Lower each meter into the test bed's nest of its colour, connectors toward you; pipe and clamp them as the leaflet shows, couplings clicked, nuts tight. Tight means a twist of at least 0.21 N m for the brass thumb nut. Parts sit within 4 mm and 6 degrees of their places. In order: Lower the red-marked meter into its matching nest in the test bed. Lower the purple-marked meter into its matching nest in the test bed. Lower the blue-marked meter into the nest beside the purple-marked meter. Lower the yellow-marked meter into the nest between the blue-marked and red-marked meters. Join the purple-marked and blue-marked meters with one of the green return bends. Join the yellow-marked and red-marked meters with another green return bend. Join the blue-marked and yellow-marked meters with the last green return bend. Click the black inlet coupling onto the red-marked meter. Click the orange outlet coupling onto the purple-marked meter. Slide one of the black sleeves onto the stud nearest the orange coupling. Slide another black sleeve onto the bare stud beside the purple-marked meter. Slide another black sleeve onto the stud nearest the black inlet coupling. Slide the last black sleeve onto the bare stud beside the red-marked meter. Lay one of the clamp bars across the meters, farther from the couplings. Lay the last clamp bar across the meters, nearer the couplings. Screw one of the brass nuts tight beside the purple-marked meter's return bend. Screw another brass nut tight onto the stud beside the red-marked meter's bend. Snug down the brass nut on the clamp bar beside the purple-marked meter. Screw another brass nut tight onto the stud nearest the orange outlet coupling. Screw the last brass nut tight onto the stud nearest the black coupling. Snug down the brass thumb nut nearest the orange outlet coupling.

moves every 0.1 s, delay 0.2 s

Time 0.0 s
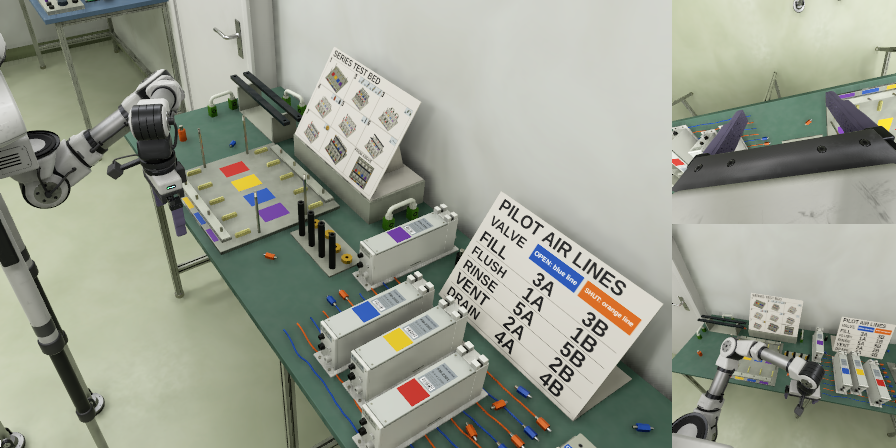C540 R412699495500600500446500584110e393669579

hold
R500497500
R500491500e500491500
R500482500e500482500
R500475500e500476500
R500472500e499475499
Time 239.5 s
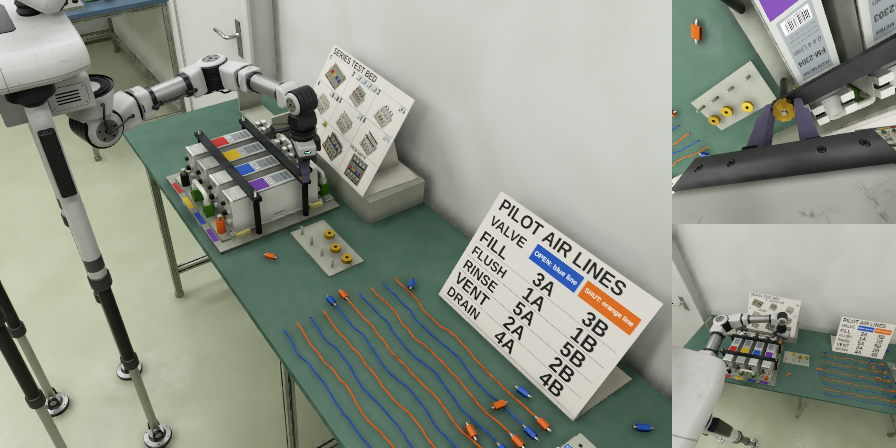C540 R479734583500600500484500599029e413687645

R501500499500535500500
R501500498500513500500
R501500498499502500500
hold
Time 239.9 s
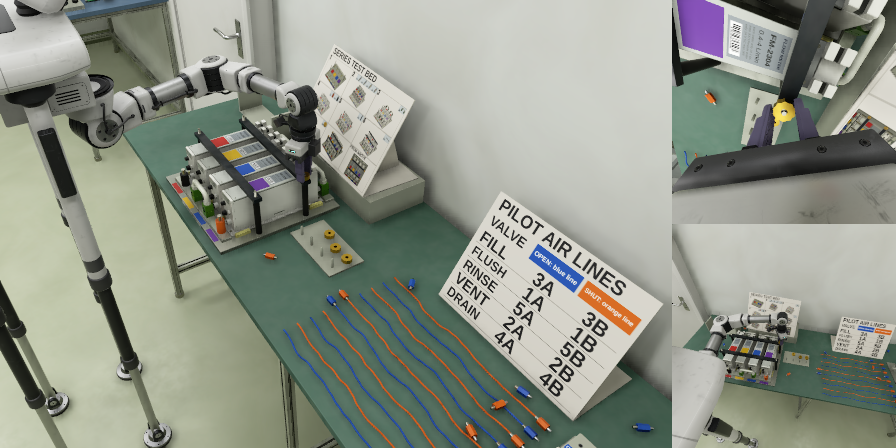C540 R479734583500600501546500589029e414688645

hold
R500500500500500500500
hold
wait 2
R500500499500500500514
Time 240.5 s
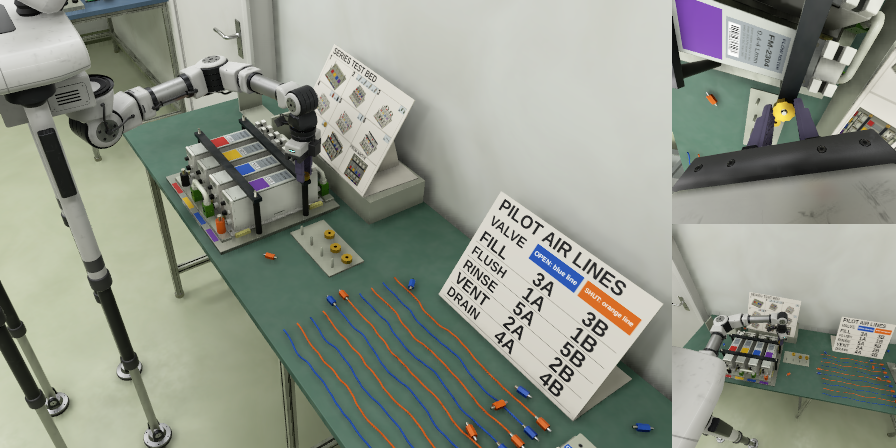C540 R479734583499600500547500588028e414688645

hold
hold
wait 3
R500499501
R500489500500499500500
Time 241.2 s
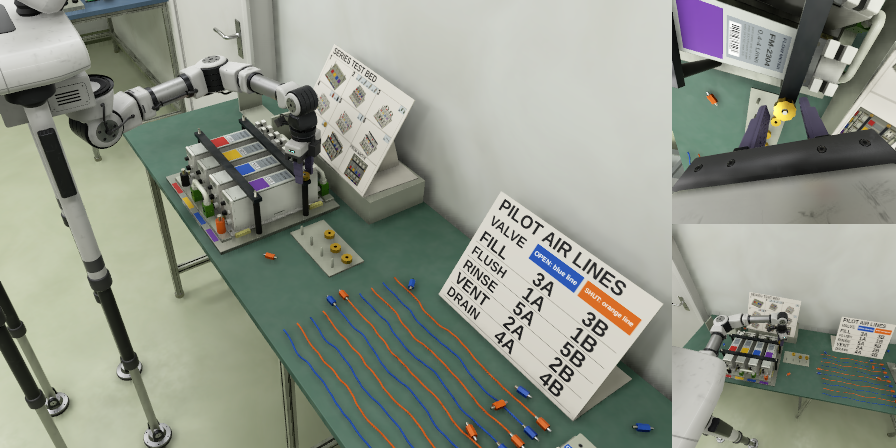C540 R479734583499600500547500588042e414688645

R500477498500497500500
R499471493500489500500
R498473489500478500500
R497482485500468500500
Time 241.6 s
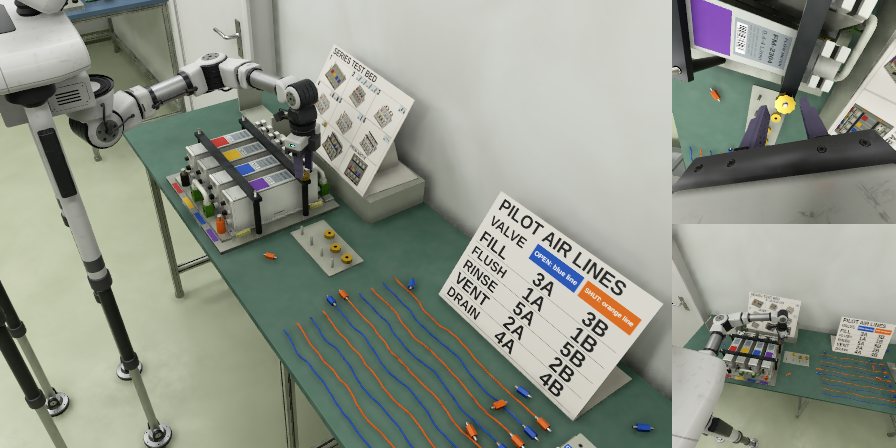C540 R479728583500600500544500590042e414685644

R497492482500461500500
R497501479500458500500
R498505479500457500500
R501508480500456500500
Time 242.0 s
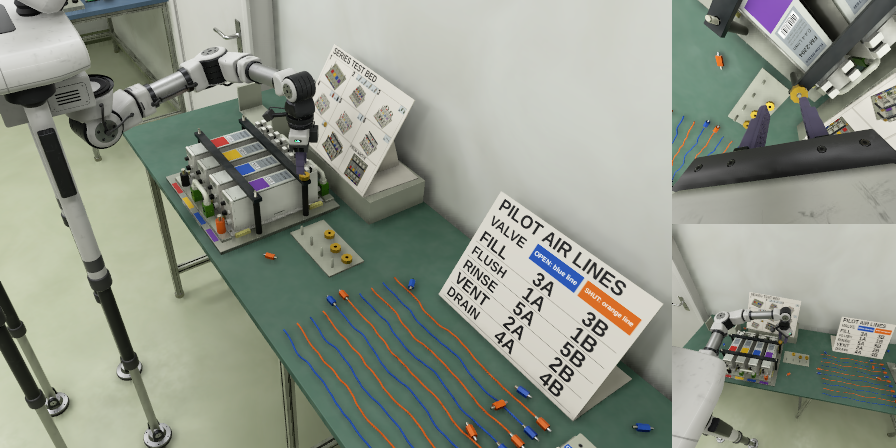C540 R477722576499600500499500600042e416680641

R503509480500456499500
R507510481500456499500
R510510483500457500500
R514511486500457500500
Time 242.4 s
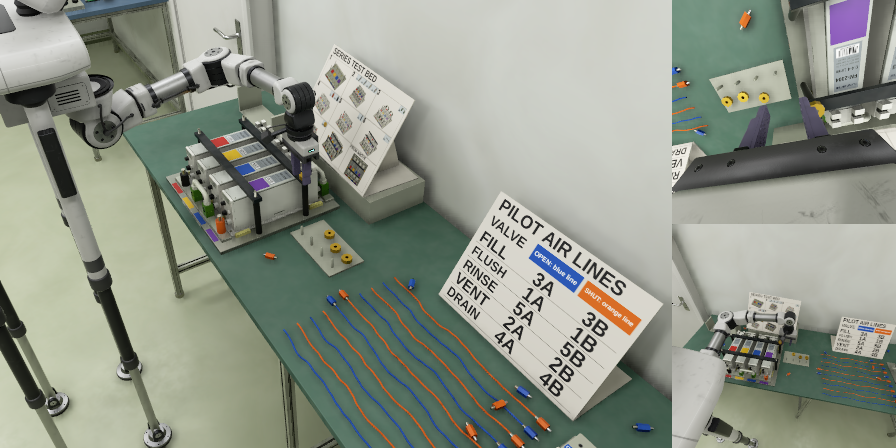C540 R478725568500600500441500581042e419678636

R517513488500456500500
R519516490500456499500
R520519493500457499500
R520523496500458499500
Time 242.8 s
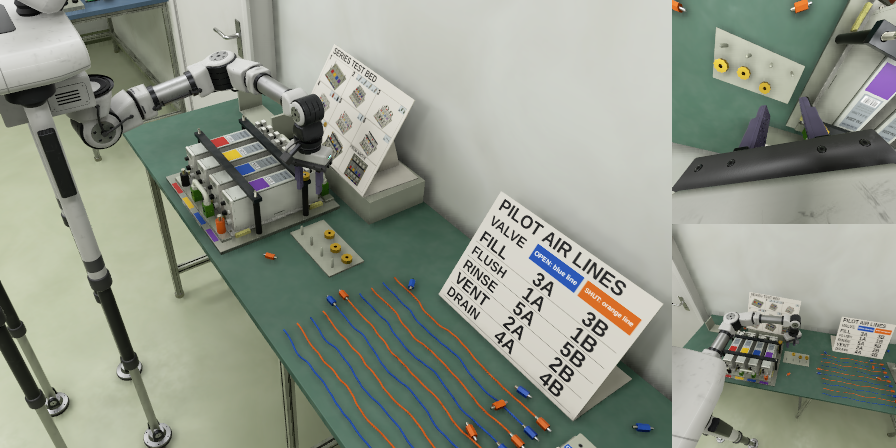C540 R484730562499600500405499531042e423678630

R519528497499459500500
R517535498499464500500e508521490
R515540500500469499500
R511540500500478499500
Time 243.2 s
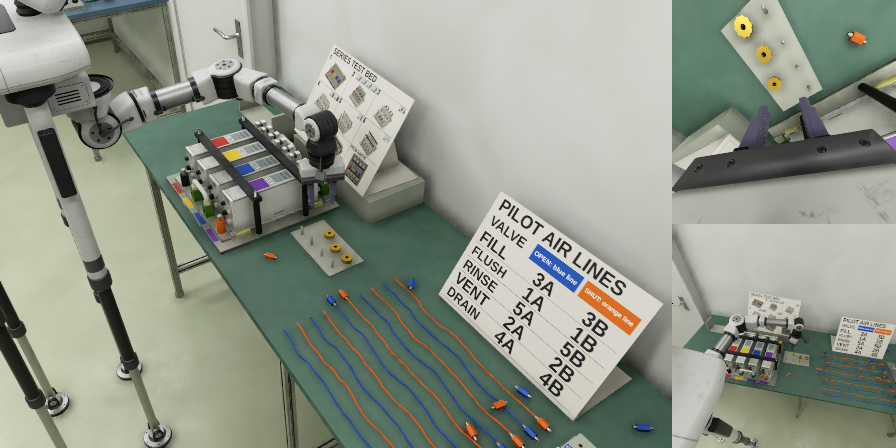C540 R492741560499600500404499472042e427681624

R506534500500487499500
R503525500500494500500
R501516500
R501508500
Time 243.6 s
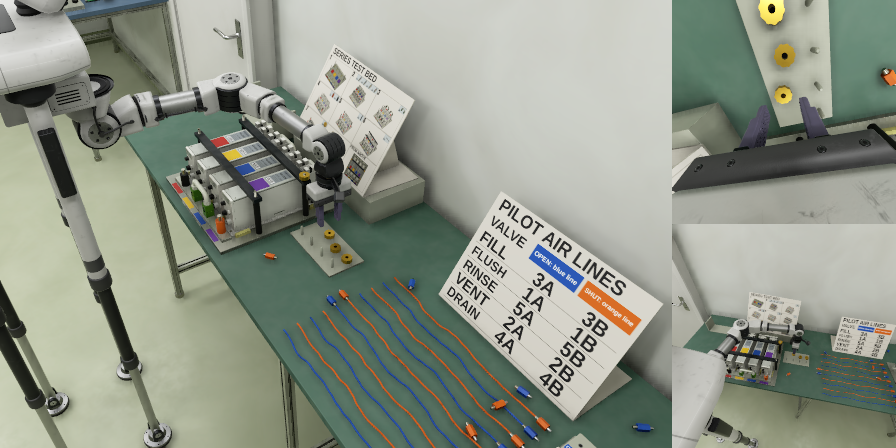C540 R496756560500600500415500447042e429690621

hold
hold
hold
R499507500
R499513501500500499500
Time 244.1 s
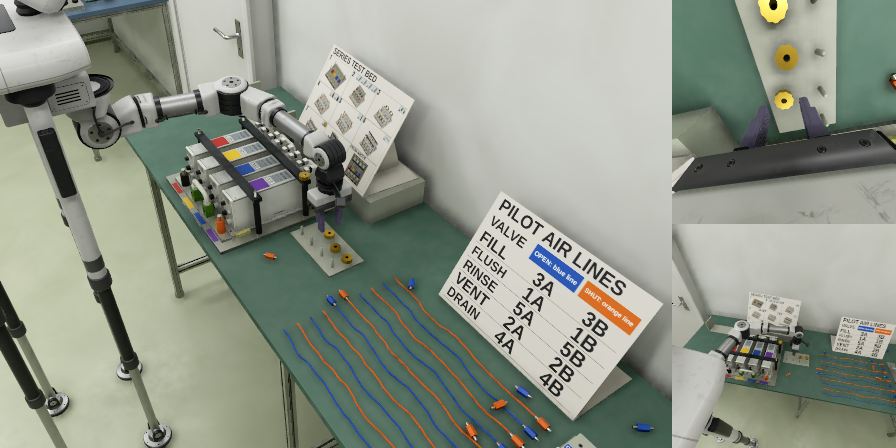C540 R496759560500600500416500446042e429692620

R499517501
R500516501
R500514500
R500510500
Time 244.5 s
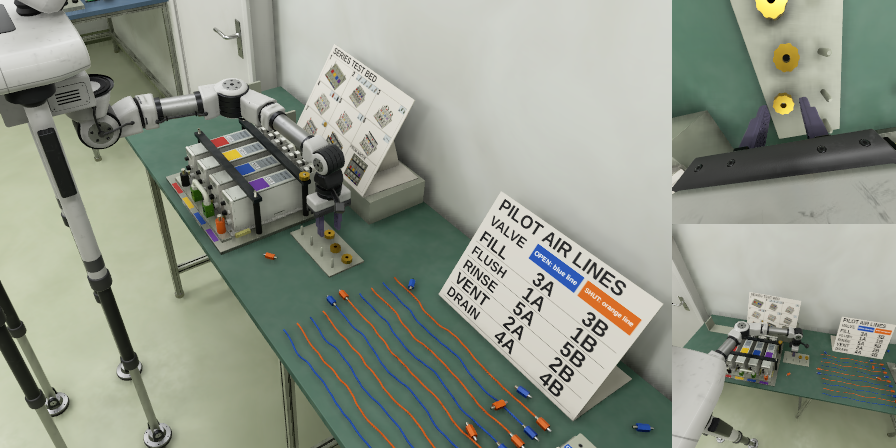C540 R496764560500600500416500446042e429694621

R500505500
hold
hold
R500500499500500500460
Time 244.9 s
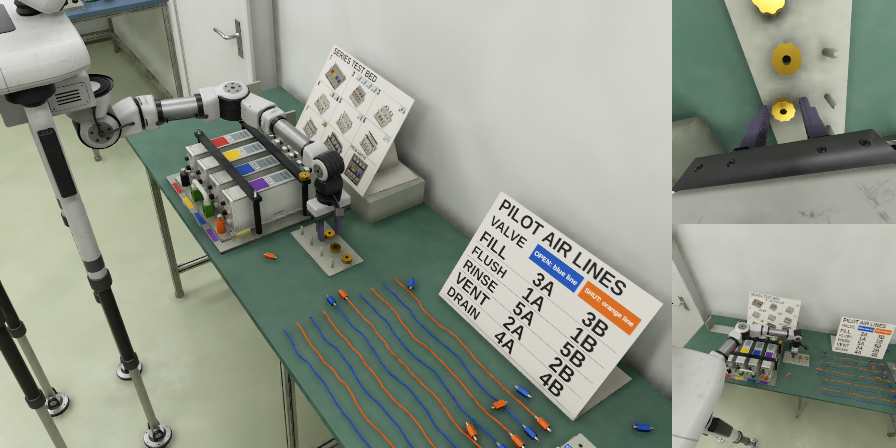C540 R496768560500600500416500446042e429696621

R500500499500500500460
R500500500500500500460
hold
R500500500500500500467
hold
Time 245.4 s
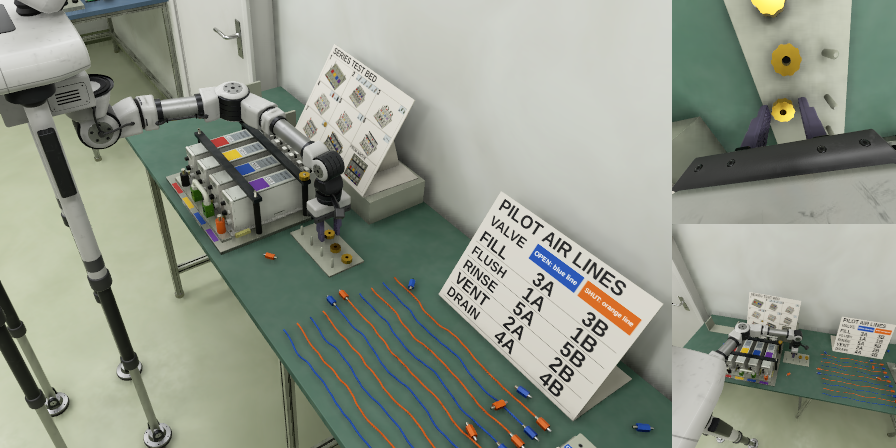C540 R496768560500600500416500446033e429696621

R500497500
R500487500
R500473500
R500456500
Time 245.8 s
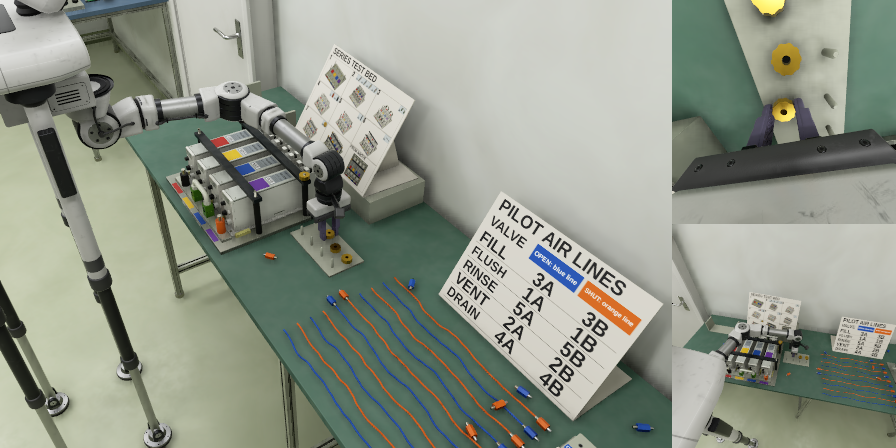C540 R496767560500600500416500446029e429696621

R500443501
R498438503500497501500
R495441507500492501500
R489449517500483500500
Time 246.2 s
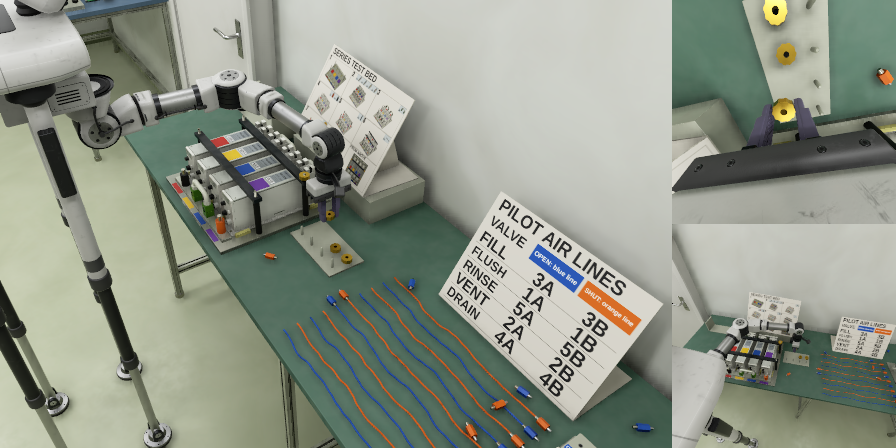C540 R496748560501600500416500446029e429688621

R483458526500475500500
R478470534500467500500
R474479539500462501500
R471488542500458501500
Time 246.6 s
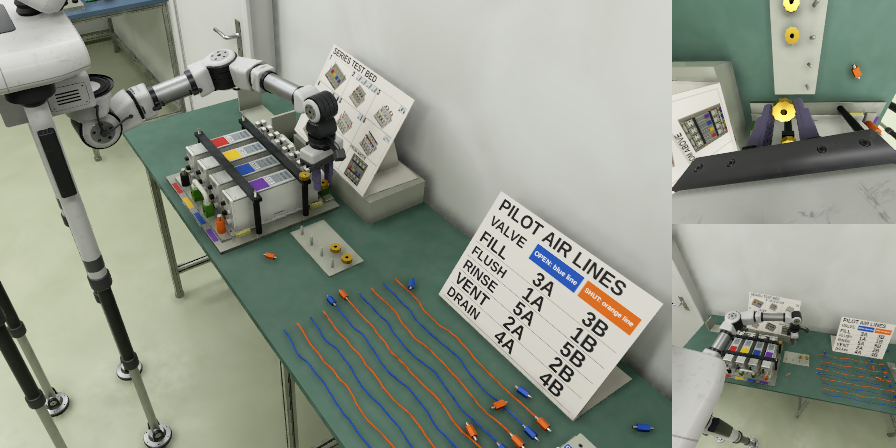C540 R491728568501600500434500425029e424676627

R471494544500457501500
R471498545500456500500
R471500545500456500500
R470500544499456500500
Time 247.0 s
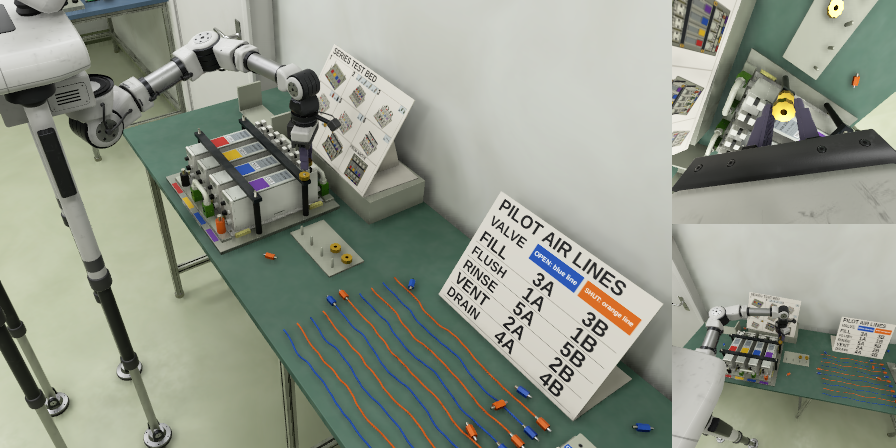C540 R479724586500600500487500401029e412670642

R470500544499456501500
R471500544500456501500e458492525
R471501544500456501500e458493522
R471500544500456501500e458503523
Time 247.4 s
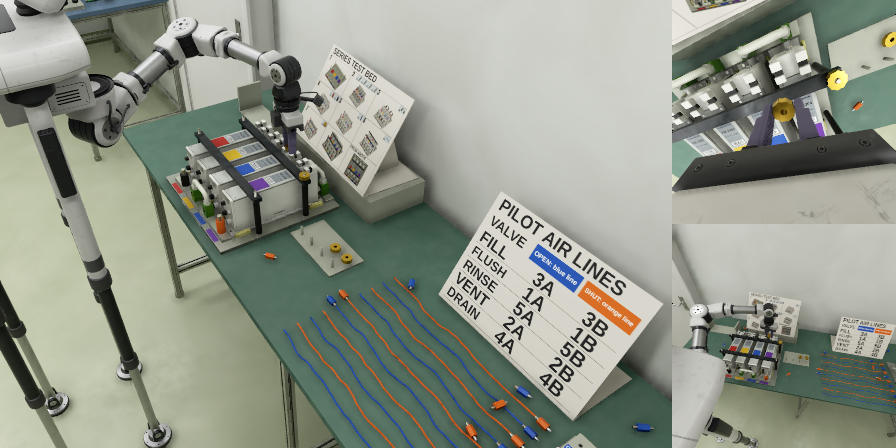C540 R467724604500600500548499412029e395665656

R471500544500456500500e457506522
R471501544500456500500e457502517
R470500544500456501500e455493512
R470500544500456501500e456491508
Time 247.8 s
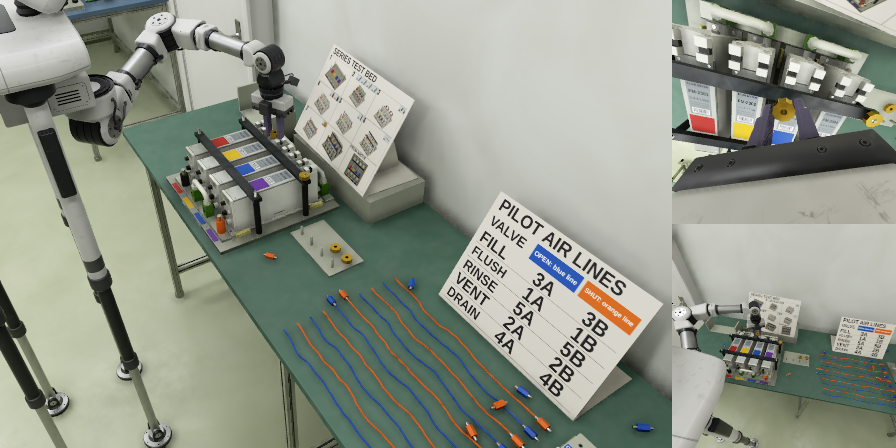C540 R455724622501600500590499457029e377665665

R471500544500457501500e458504510
R471500544500457501500e460509509
R471500544500456500500e460503505
R471500543501457500500e461494500
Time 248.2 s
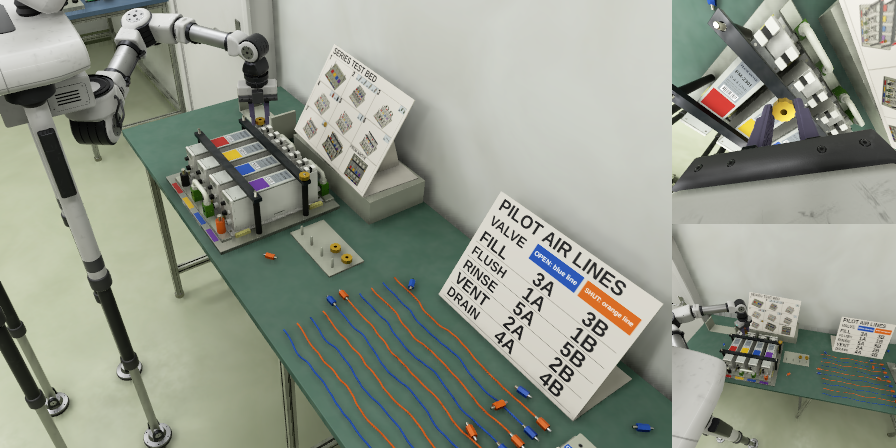C540 R443724640500600499598500518029e359664669

R472500541500460501500
R478503534500467501500
R484506525500475500500
R491508514501485500500
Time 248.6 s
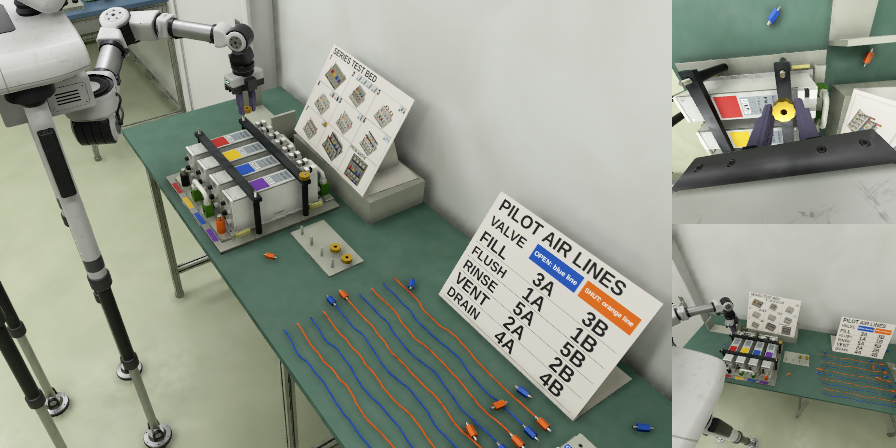C540 R431724658500600499571501570029e343664670

R495509507501493500500
R499507502500498500500
R500503501
hold
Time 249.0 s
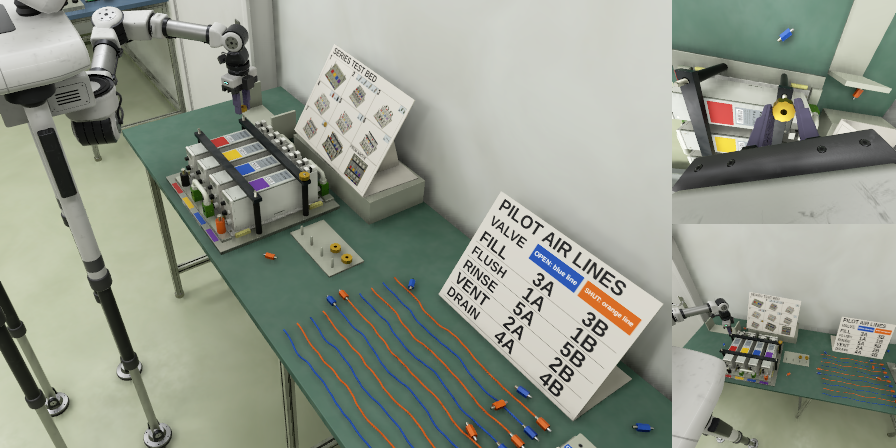C540 R428727663500600500556500583029e338663670

hold
R500505500500497500500
R500510500501495500500
R500512500501496500500
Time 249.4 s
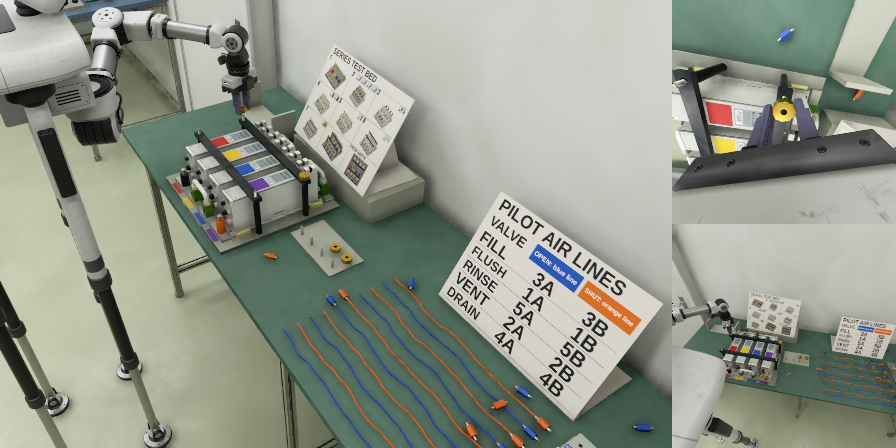C540 R428728663500600500555500583029e337664670

R500510500
R500509500
R500508500
R500505500
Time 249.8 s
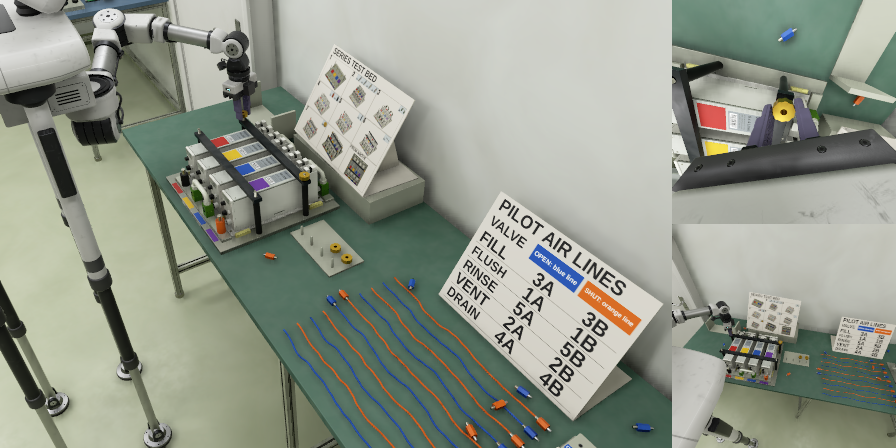C540 R428732663500600500552500585029e338665670

hold
hold
R499502500500524500500
R499502500500548500500
R499502500500560501500e500518505
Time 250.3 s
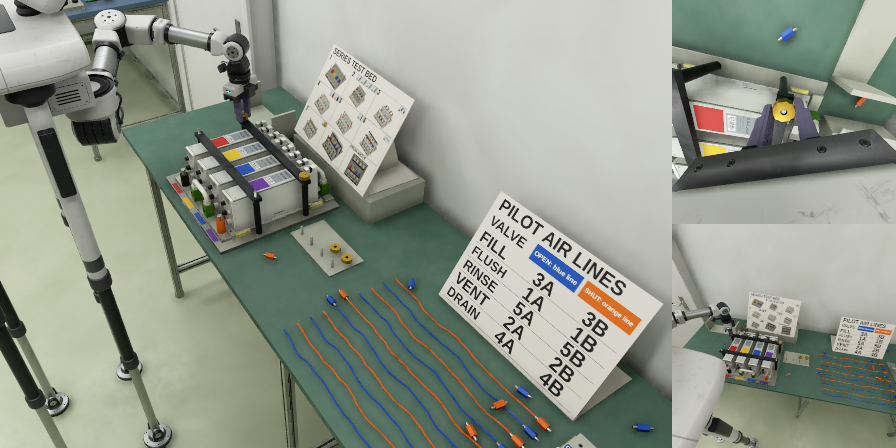C540 R428734663500600500552500585029e338666671

R500502500500562501500
R500502500500562500500
R500502500499562500500
R500502500500562501500
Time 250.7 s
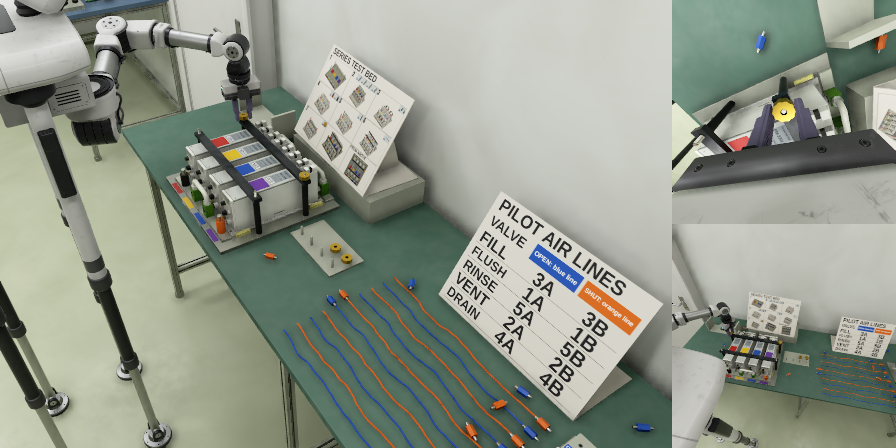C540 R428734663500600500596500527029e338671672

R500502500500562500500
R500502500500562500500
R501502500500562500500e501516503
R501502500500562500500
